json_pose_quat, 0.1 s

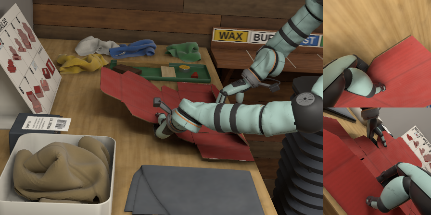R 389 10 39, 16 4 -99, 96 23 16, 13, tips 11 23 103, 18 54 107, 4 45 104. L 597 102 53, 27 -96 3, -22 -3 98, 0, tips 11 -34 104, 16 -43 104, 4 -45 106. Base. Camera 615 1386 645, -2 -92 -40, -100 -1 7
{"right": {"position": [0.389, 0.010, 0.039], "rotation": [0.050, 0.618, 0.782, 0.063], "gripper": 0.013, "thumb": [0.011, 0.023, 0.103], "index": [0.018, 0.054, 0.107], "middle": [0.004, 0.045, 0.104]}, "left": {"position": [0.597, 0.102, 0.053], "rotation": [0.698, 0.695, 0.018, 0.174], "gripper": 0.000, "thumb": [0.011, -0.034, 0.104], "index": [0.016, -0.043, 0.104], "middle": [0.004, -0.045, 0.106]}, "base": [0.000, 0.000, 0.000]}

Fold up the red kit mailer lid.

{"right": {"position": [0.391, 0.010, 0.028], "rotation": [0.053, 0.617, 0.783, 0.066], "gripper": 0.000, "thumb": [0.014, 0.030, 0.103], "index": [0.017, 0.042, 0.104], "middle": [0.004, 0.043, 0.104]}, "left": {"rotation": [0.698, 0.692, 0.008, 0.185], "thumb": [0.017, -0.063, 0.088], "index": [0.017, -0.029, 0.097], "middle": [0.005, -0.028, 0.096]}}
